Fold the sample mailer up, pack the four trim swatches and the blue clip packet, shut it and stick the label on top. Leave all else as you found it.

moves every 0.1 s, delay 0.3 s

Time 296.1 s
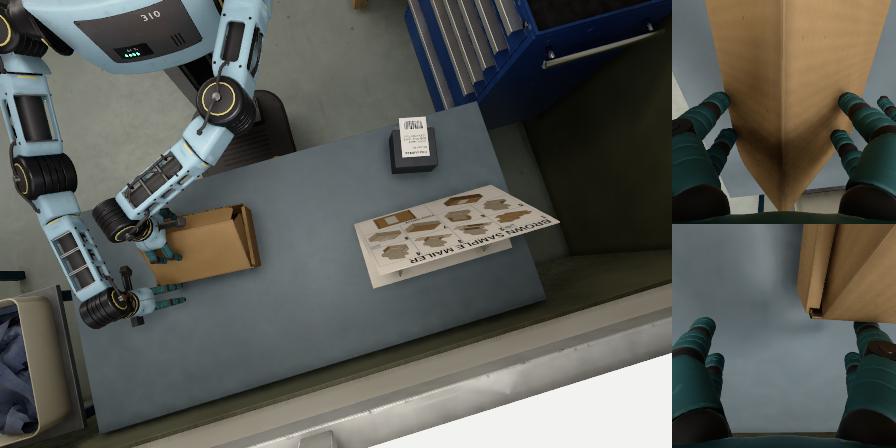C583 R382758226501600499596500529112t518435631i519567632m481566631r481434631e348696296 L396739266502600492523492403089t519553631i519448631m481448631r481553630e448675325

L501503501499500500500
L501507500498500499500i500503500
Ri500500499 L501511499497500499500m500502500
L501514498497500499500t500499501i500502500
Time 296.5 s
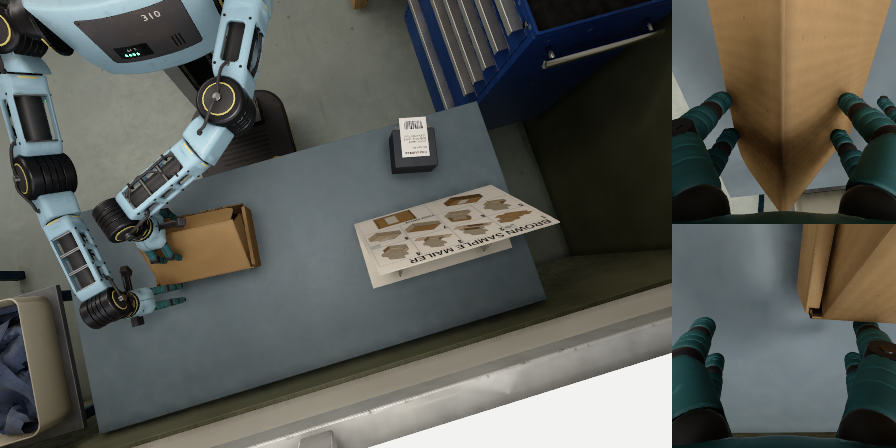C583 R382758226501600499596500529112t518435631i519566632m481566631r481434631e348696296 L396739266502600492523492403087t519553631i519449632m481449631r481552631e448675325

L502515498497500499500m500501500
L502515499497500500500t499498501r500498501
L502514501498500500500i500502500
L502514502i500502500r500497501
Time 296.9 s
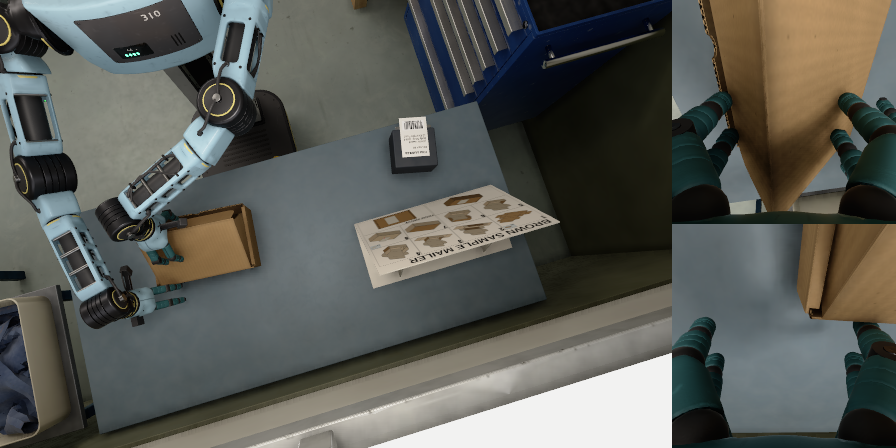C583 R382758227501600499596500529112t518435631i519566631m481566631r481434631e348696296 L397742265503599489523488403088t519553631i519449631m481449631r481553631e448677325

L501512502502500500500t500497500i500502500
L501511503504500501500m500502501
Lr500496501
hold
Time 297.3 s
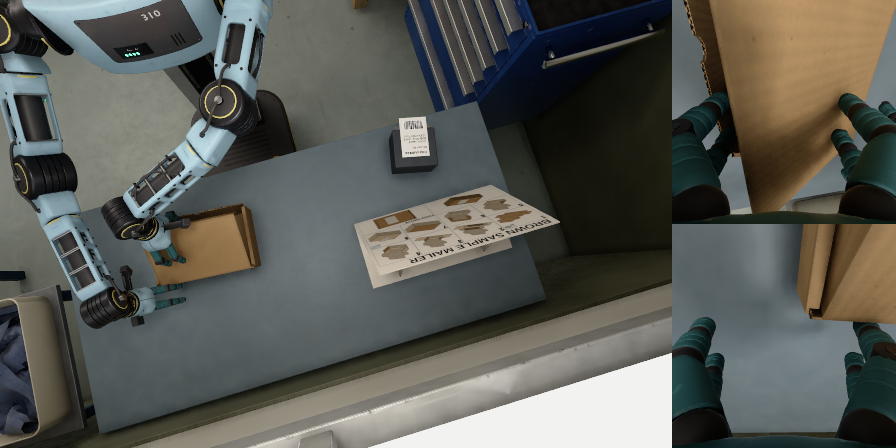C583 R382758227501600499596500529112t518435631i519566631m481566631r481434631e348696296 L397746265504599487523486404089t518553631i519448631m481448631r481553631e448679326

hold
hold
L501504501504500501500r500496500
Ri500500501 L501506502507500501500t501504501i500497501m500497501r500502501
